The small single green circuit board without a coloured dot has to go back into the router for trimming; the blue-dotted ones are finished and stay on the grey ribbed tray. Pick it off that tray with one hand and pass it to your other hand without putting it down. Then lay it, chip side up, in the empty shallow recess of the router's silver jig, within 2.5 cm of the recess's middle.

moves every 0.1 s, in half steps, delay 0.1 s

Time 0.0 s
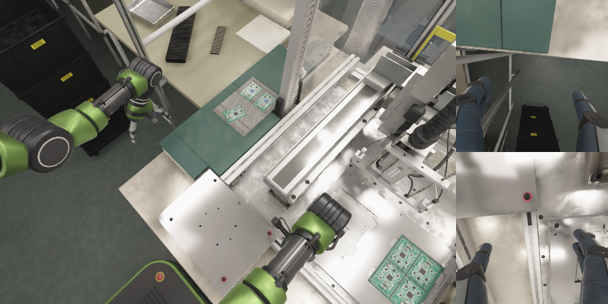C563 R529703271500600500572500569126t500425646i512574647m488574647e482617227 L416703378500600500428499431126t500575645i512426647m488426647e389618318

R498498496 L498498496
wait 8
Rt500501500i500499500m500499500 L500496498t500499500i500501500m500501500
R500498498506504500500t500509500i500491500m500491500 L504492500502506496500t500491500i500509500m500509500
R500498500512510501500t500512500i500488500m500488500 L510488501501510490500t500488500i500512500m500512500
R502498500520518503500t500511499i500489499m500489499 L516482503501518484500t500489500i500511500m500511500
R502496500528524502500t500510499i500490499m500490499 L522474507503524478500t500489500i500511500m500511500
R502490500532528504500t500511500i500489500m500489500 L528468506504532474500t500489500i500511500m500511500
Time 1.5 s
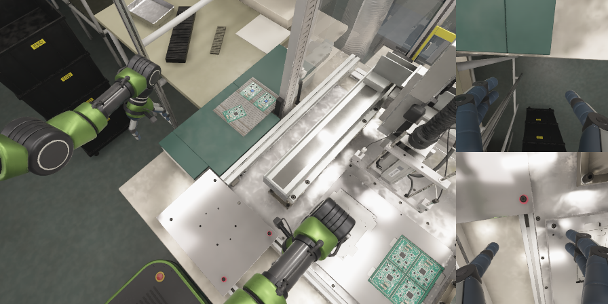C563 R529703272499600507577496564105t500438646i512560647m488560647e482619225 L418702379505600500423504436106t500562646i512439647m488439647e389619317

R500484500536530504500t500512500i500488500m500488500 L532462504504536472500t500489500i500511500m500511500
R500476500538530506500t500512500i500488500m500488500 L534456504506538474500t500489500i500511500m500511500
R498470498540532506500t500512500i500488500m500488500 L536454502507540476500t500489496i500511495m500511495
R498462496541532508500t500512500i500488500m500488500 L536450500509542475500t500489492i500511491m500511491
R496456494541532508500t500512500i500488500m500488500 L538448498511542477500t500487485i500512485m500512485
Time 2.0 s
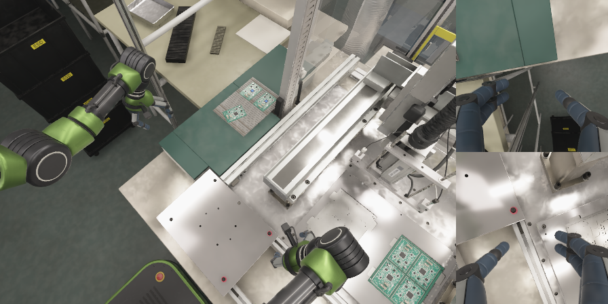C563 R529699273500595532589485544069t500456645i512542647m488542647e477628213 L426694380524597500412521458069t500544644i512458644m488458644e386624313

R492448493541530508500t500512500i500488500m500488500 L538446498513542479500t500493498i500504500m500504500
R489442491543530509500t500512500i500488500m500488500 L540446496513542481500t500499497i500501497m500501497
R487434487543528509500t500505500i500496500m500496500 L540446496513542481500t500498499i500502499m500502499
R485428487543528511500t500508498i500494499m500494499 L544446495515542483500t500489495i500509495m500509495
R481420485541528514500t500503500i500497500m500497500 L546448495517542485500t500498497i500500499m500500499
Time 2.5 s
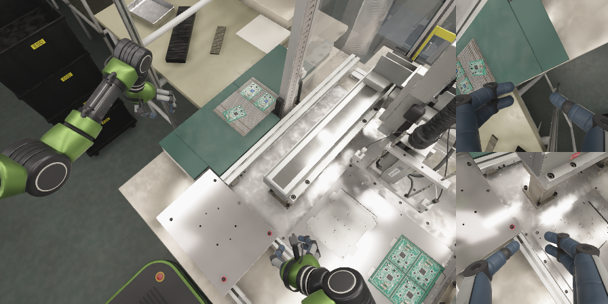C563 R528688272505582557597482518039t500472645i512528647m488528647e468636201 L434683380537593498408537488051t500534635i512467635m488467635e386627309

R479416483541526516500t500504500i500495500m500495500 L546450495519542487500t500495498i500504499m500504499
R477412481541526518500t500506499i500495499m500495499 L548450497521542487500t500504497i500498497m500498497
R475410482539524522500t500517494i500487496m500487496 L552452499523542489500t500499499i500501499m500501499
R475410482540524526500t500503500i500498500m500498500 L554456501525540488500t500492496i500505497m500505497
R475410483538522528500t500494503i500503502m500503502 L558460504527538488500t500500499i500499500m500499500
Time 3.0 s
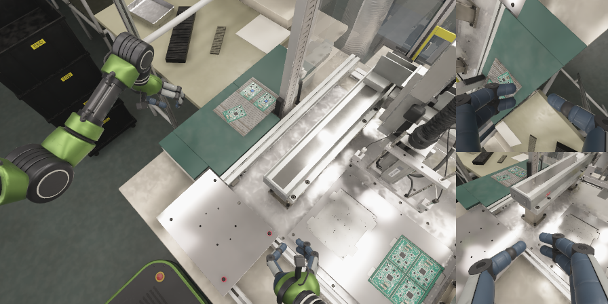C563 R524670269509564576600492495015t500485642i512517644m488517644e458640192 L445673380545589499413545521044t500530631i512470633m488470633e387628306

R477416485536520532500t500491503 L560464506527538490500t500505500i500497499m500497499
R479420489532518534500i500503501m500503501 L563468510529536490500
R483430491530516538500t500498500 L565472514531536490500t500504500
R490438497527512542500 L565478516533534490500
R494448500523510545500 L565482518535532490500
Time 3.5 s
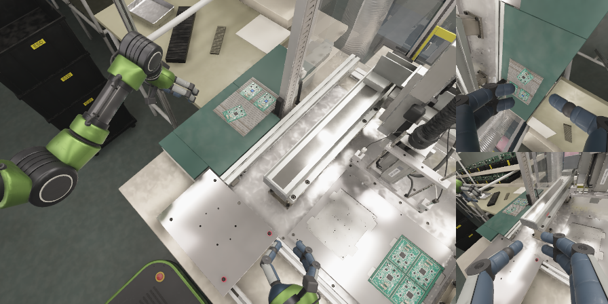C563 R520653268508547588597517482029t500477645i512522647m488522647e452642188 L458667382551586503426543551048t500533630i512468632m488468632e390628304

R500454504521510547500 L565486518535532490500
R505460510519508547500 L565488520535530490500
R507464512517508549500 L565492520537530490500
R509468515515506549500 L563494520537530490500
R509470517513504549500 L559498518537528488500
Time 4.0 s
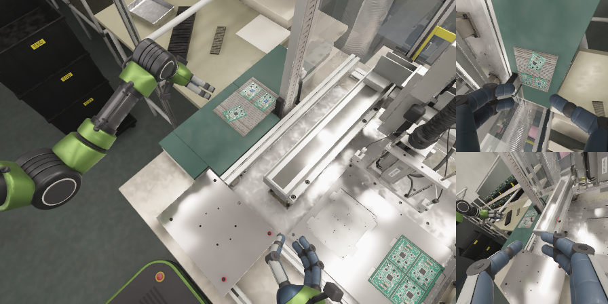C563 R520644269500536593584551481029t500476645i512522647m488522647e453642187 L472664387559580512442531576049t500533630i512468632m488468632e393627302

R509472517511504545500 L555500515535526488500
R509476517508502540500 L547502511531522488500
R507478514508502532500 L535502508525518490500
R505482510507502524500 L524502505520514493500
L514502501
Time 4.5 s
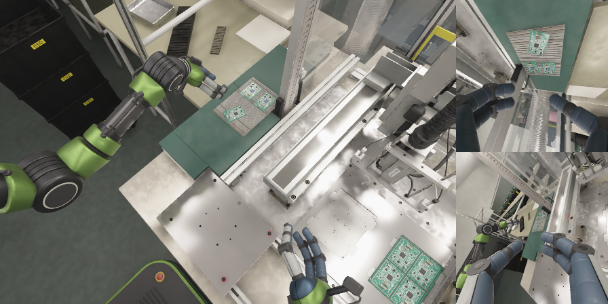C563 R522639273492528596565574484029t500476645i512522647m488522647e456641189 L483664390566573518458516589049t500533630i512468632m488468632e394628301

hold
R498496500500500502500
hold
hold
hold
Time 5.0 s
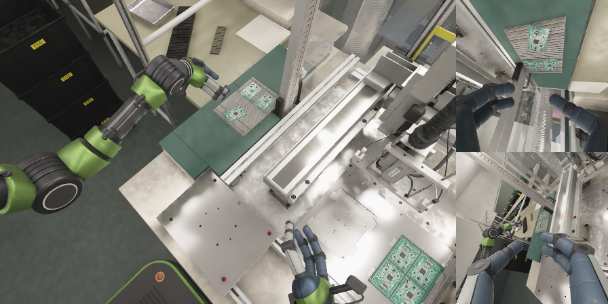C563 R523638274491527596562577484029t500476645i512522647m488522647e457641189 L484665390568571519461514591049t500533630i512468632m488468632e394628300

hold
hold
R496498496 L496496498
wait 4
R498502500 L498502500
R498514500e502514502 L498512500e502514502
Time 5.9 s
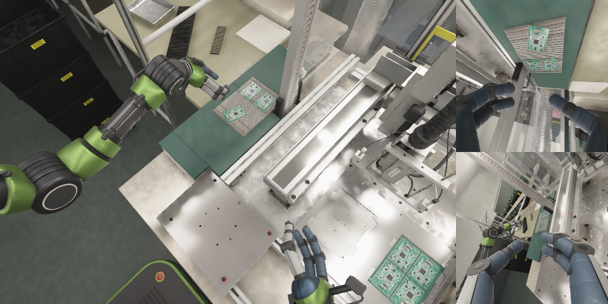C563 R522638273491527596562577484029t500476645i512522647m488522647e456641189 L484665390568571519461514591049t500533630i512468632m488468632e394628300

R498530498e502532502 L498530498e502530502
R498548498e502548502 L498548498e502546502
R498562498e502554502 L498562498e502552502
R498564498e502554502 L498564498e502554502
R498560498e502554502 L498560498e502554502
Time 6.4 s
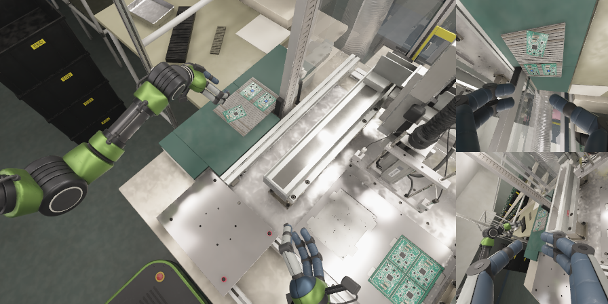C563 R522645273491527596562577484029t500476645i512522647m488522647e456647189 L484672390568571519461514591049t500533630i512468632m488468632e394634300

R498554498e502554502 L498554498e502554502
R498552498e502554502 L498552498e502554502
R498552500e502554502 L498552500e502554502
R498552500e502554502 L498552500e502554502
R498542500e504554502 L498542500e502554504
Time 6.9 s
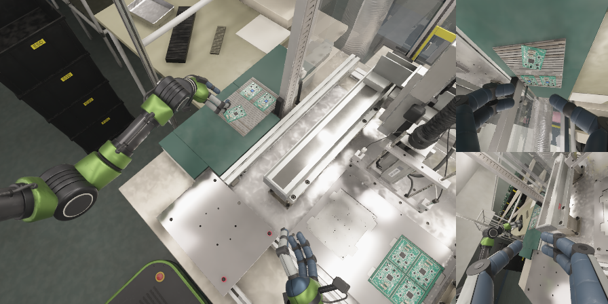C563 R522657273491527596562577484029t500476645i512522647m488522647e456659189 L484684390568571519461514591049t500533630i512468632m488468632e394646300

R498526498e502540502 L498526498e502538502
hold
R498502498
hold
hold
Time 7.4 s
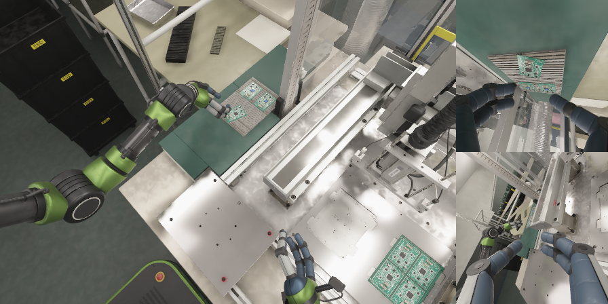C563 R522663273491527596562577484029t500476645i512522647m488522647e456666189 L484689390568571519461514591049t500533630i512468632m488468632e394653300

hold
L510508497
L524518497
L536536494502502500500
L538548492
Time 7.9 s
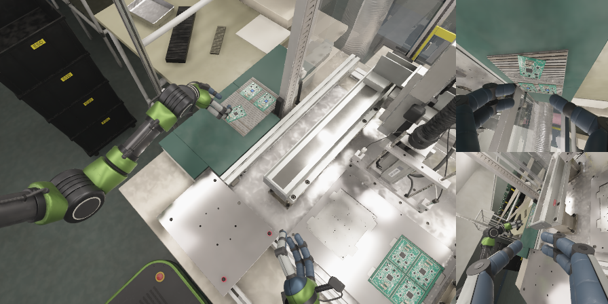C563 R522663273491527596562577484029t500476645i512522647m488522647e456666189 L485691390568571519461514591049t500533630i512468632m488468632e395652300

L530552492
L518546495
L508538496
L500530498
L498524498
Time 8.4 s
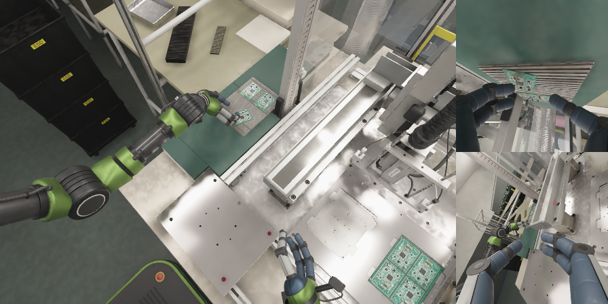C563 R523663273491527596562577484029t500476645i512522647m488522647e456666189 L491700389568571519462513591049t500533630i512468632m488468632e398650302

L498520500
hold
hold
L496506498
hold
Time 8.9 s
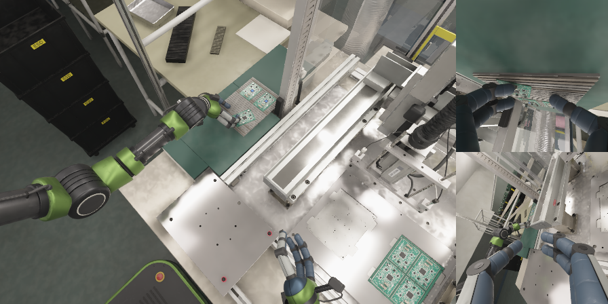C563 R522663273491527596562577484029t500476645i512522647m488522647e456666189 L492703389568571519462513591049t500533630i512468631m488468632e399649302

L496506498
hold
L496500496
L498486496
L501472486
L510458469500498500500
L513458457
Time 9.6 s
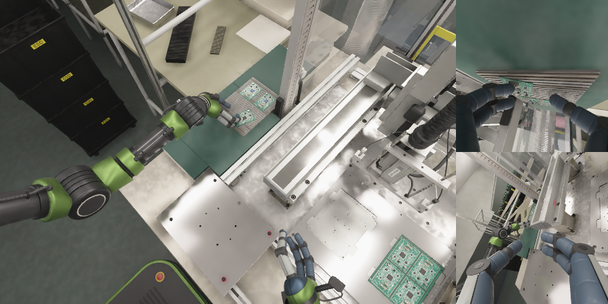C563 R523663274491527596562577484029t500476645i512522647m488522647e456666189 L492701388568571519461513591049t500533630i512468631m488468632e399650301

L515470453
L512484463
hold
hold
hold
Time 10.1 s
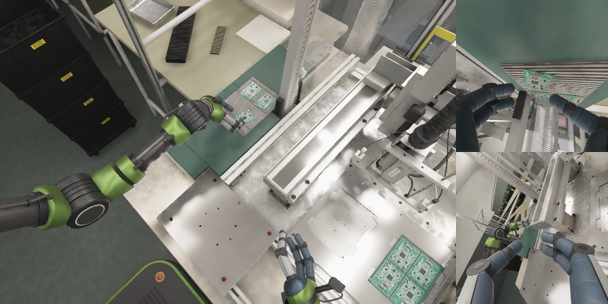C563 R522663273491527596562577484029t500476645i512522647m488522647e456666189 L494697381568571519461513591049t500533630i512468631m488468632e398652297

hold
hold
L508502506
L519508513500502498500
L525518517
L521524515
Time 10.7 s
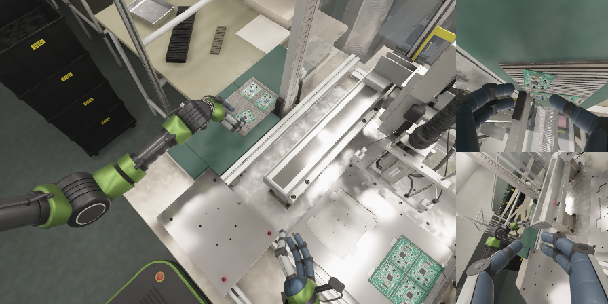C563 R522663273491527596562577484029t500476645i512522647m488522647e456666189 L496697382568571519461513591049t500533630i512468631m488468632e400651298

L513526509
L506522504
L500522500
L498518500
hold
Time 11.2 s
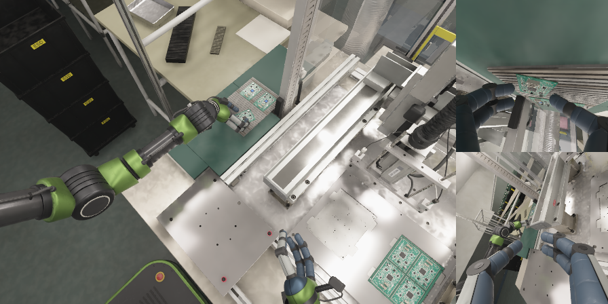C563 R522663273491527596562577484029t500476645i512522647m488522647e456666189 L499703384569571518462514591049t500533630i512468631m488468632e403648301

L498504500
hold
L498504498500502500500
hold
Lt500501501
hold
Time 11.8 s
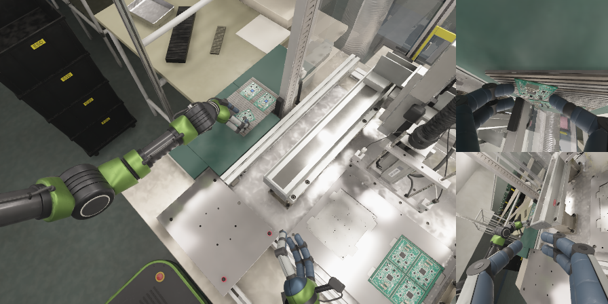C563 R522663273491527596562577484029t500476645i512522647m488522647e456666189 L499704384569570518462514591048t500533630i512467631m488468632e403648301

hold
L498502500t500502501
Lt500492500i500509499m500508499
Lt500498499i500502499m500502499
Lt500491496i500507497m500506497
Lt500486493i500511496m500510496
L496500498t500486493i500512496m500511496
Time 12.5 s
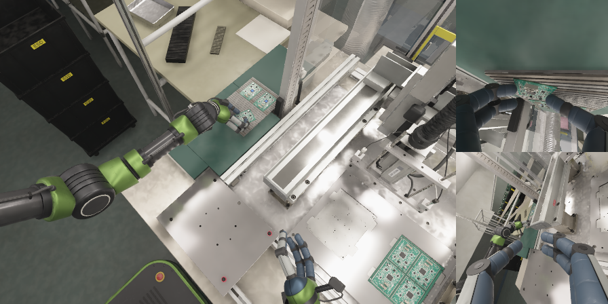C563 R523663273491527596562577484029t500476645i512522647m488522647e456666189 L499704384569570518462514592038t500527628i512471630m488473629e403647301

Lt500487494
Li500516496m500504500
Li500517495
L498500498t500488495
L498496498
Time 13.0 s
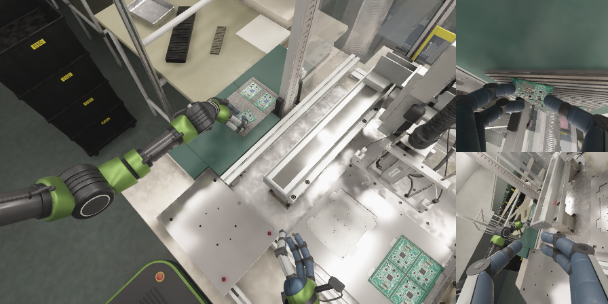C563 R522663273491527596562577484029t500476645i512522647m488522647e456666189 L499704384569570518462514592032t500525627i512469631m488483627e403648301

L498490498
L498482498t500489496i500519493
L498474498t500493498i500516494m500498501
L498468498t500498500i500514495m500495502
L496462498i500513495
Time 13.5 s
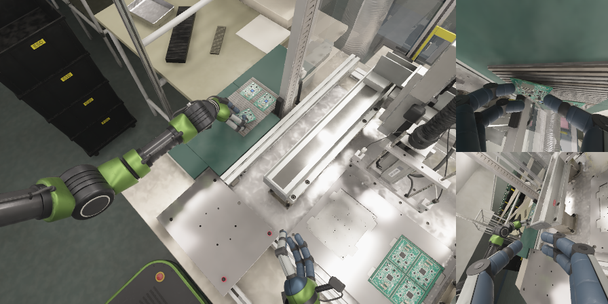C563 R523663273491527596562577484029t500476645i512522647m488522647e456666189 L499701384569570518462514592032t500525628i512469632m488482628e403648301

L498456498t500496499
L496456498t500494498i500510496
L498460498
L498470498
L498480500
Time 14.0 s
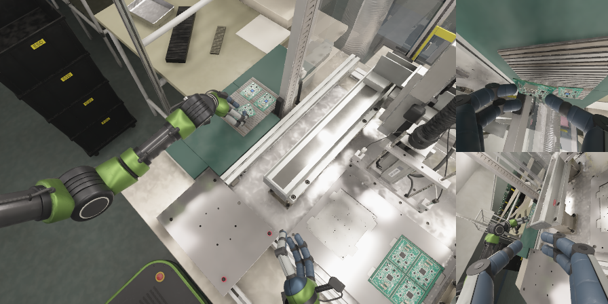C563 R522663273491527596562577484029t500476645i512522647m488522647e456666189 L499693384569570518462514592035t500527630i512471631m488479629e402649300

hold
hold
hold
hold
R498498498502500506500 L499484488
R498500498503500510500 L501468478500502500500
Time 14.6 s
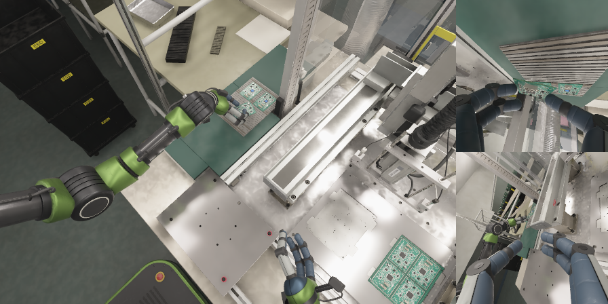C563 R522663273491527596562577484029t500476645i512522647m488522647e456666189 L499691384569570518462514592035t500527630i512471631m488479629e402649300

R498500498505502518500 L503448458500506500500
R498500498507502524500 L506434441500510502500
R498498498508502528500 L511426421500512502500
R498498498508502528500 L514424405500512502500t500493497m500500499
R498500498508502530500 L515428393500512500500t500491496i500511496m500502499
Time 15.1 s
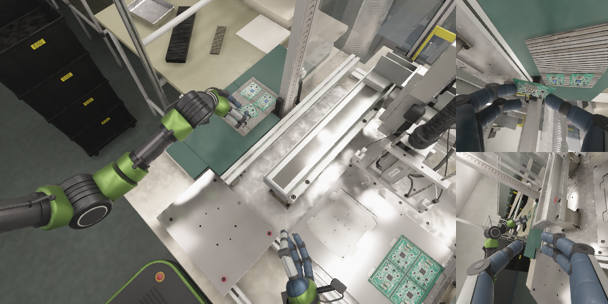C563 R522663273489521597550586487029t500476645i512522647m488522647e456666189 L501680374569571515467513593035t500527630i512471631m488479629e401651296

R498500500508502530500 L517436383500512500500t500490496i500512496m500503499
R498500500508502530500 L519444379498512502500t500488495i500513495m500503499
R498500500510502529500 L518452375498510502500t500487494i500515494m500503499
R498500498510502527500 L520458375498510502500t500486493i500516493m500503498
R498500498508502528500 L520466373500510500500t500487494m500502499
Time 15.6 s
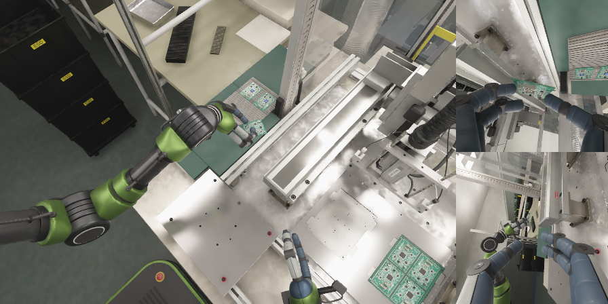C563 R522663273486513598531595492029t500476645i512522647m488522647e454667188 L505668350569572509474513596033t500526629i512470631m488482628e400655287

R498500498508500530500 L518472371500510500500t500486494i500518493m500502500
R498498500508500530500 L518476369500510500500t500488495i500517493m500501500
R496498500508502530500 L518480369498508500500t500490496m500499501
R496500500508502528500 L520482369498508500500t500494499i500514495m500496502
R496500500507502524500 L520486369498508502500t500496499i500513495m500495502
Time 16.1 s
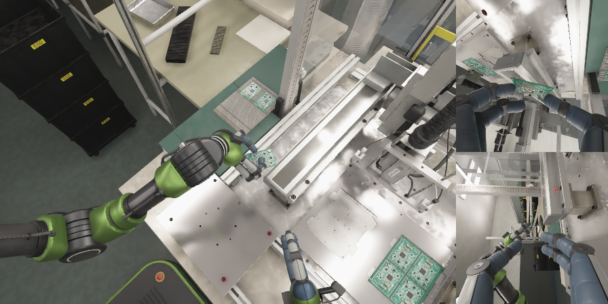C563 R523663273485505599511599497029t500476645i512522647m488522647e452667188 L509663323569572505480513597032t500525629i512469632m488484627e400658277

R498500500507502520500 L520490371500508502500
L517492381500508502500t500494497
L514494395i500511496
R496498500500500502500 L509496419
R496498500 L506498441498504500500
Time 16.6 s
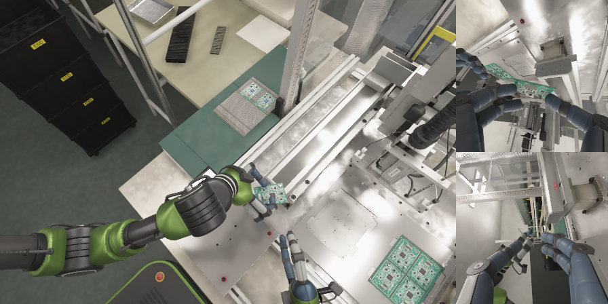C563 R523663273486499599500600500029t500476645i512522647m488522647e451667188 L513661298569573502484513598035t500527630i512471631m488479629e401658269

L504498466
hold
hold
hold
hold
R495498512500500504500t500504500i500495500m500495500
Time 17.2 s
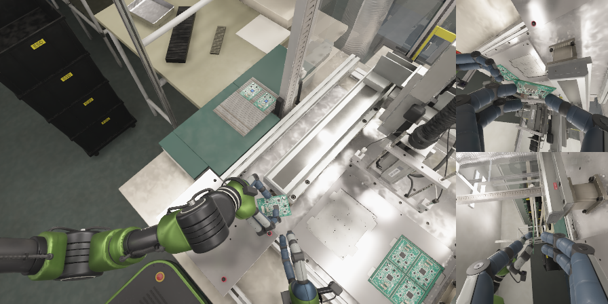C563 R523663273485500599499600500029t500476645i512522647m488522647e451667188 L515661292569573500485513598035t500527630i512471631m488479629e402658266

R494500526498500508500t500502499i500497499m500497499 L496498500
R491502545497500512500t500506498i500494498m500494498
R489504557497498514500t500501500i500499500m500499500
R490502559t500504499i500496499m500496499
R489502555t500508498i500494499m500494499
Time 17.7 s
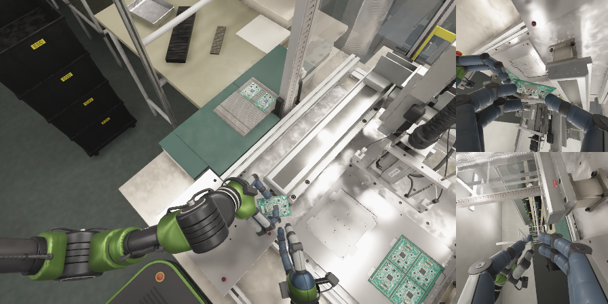C563 R522663279485500599494600499020t500481644i512518646m488518646e451667189 L514661292569573500485513598035t500527630i512471631m488479629e402658266

R491500543t500499500i500500501m500500501
R494498530t500502500i500498500m500498500
R495498516t500496502i500504501m500504501
hold
R496498502i500503501m500503501
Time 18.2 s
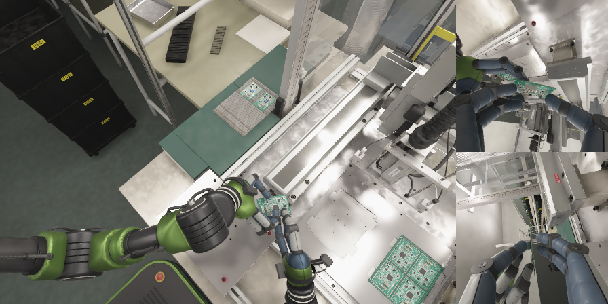C563 R521664288484500599491600499014t500484644i512515646m488515646e453667192 L514661293569573500485513598035t500527630i512471631m488479629e402658266

Ri500501500m500501500
Rt500503499i500497499m500497499
Rt500502500i500497500m500497500
Rt500504500i500496500m500496500
Rt500503501i500496501m500496501
Rt500504500i500496500m500496500
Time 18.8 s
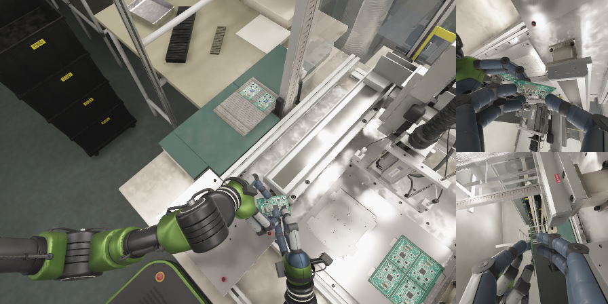C563 R521664288485500599491600499014t500484645i512515646m488515646e453667192 L514661293569573500485513598035t500527630i512471631m488479629e402658266

Rt500504500i500495500m500495500
Rt500504500i500495500m500495500
Rt500504500i500495500m500495500
Rt500504500i500495500m500495500
Rt500504500i500496500m500496500
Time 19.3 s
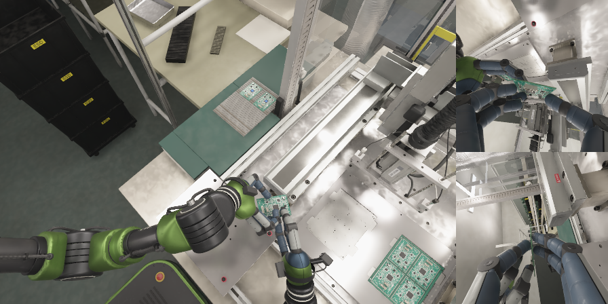C563 R521664288485500599491600499001t500490645i512508647m488508647e453667192 L514661292569573500485513598035t500527630i512471631m488479629e402658266

Rt500502499i500498499m500498499
Rt500506497i500495497m500495497
Rt500511494i500491495m500491495
Rt500512494
Ri500491496m500491496
hold
Lt500496499i500505498
Lt500501500i500501500
Lt500502500i500498500m500498500
Lt500503500i500497500m500497500
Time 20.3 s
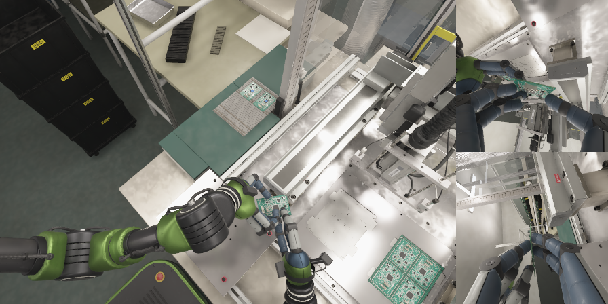C563 R521664288485500599491600499000t500492645i512506646m488506646e453667192 L514661292569573500485513598035t500527630i512471631m488479629e402658266

Lt500504500i500495502m500495500
Lt500507503i500493507m500489504
Li500497503
Lm500493503
Li500502498
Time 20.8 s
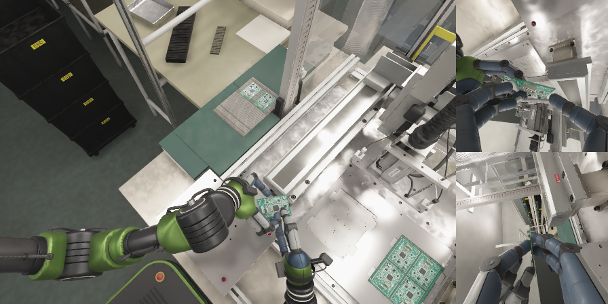C563 R521664288485500599491600499000t500492644i512506646m488506646e453667192 L514661293569573500485513598051t500534632i512464636m488469632e402658266

Lm500498501
L496496500
L494492498
R504498500498502500500 L486482497
R518500499494502500500 L478468495
R540502500490504499500 L462454500
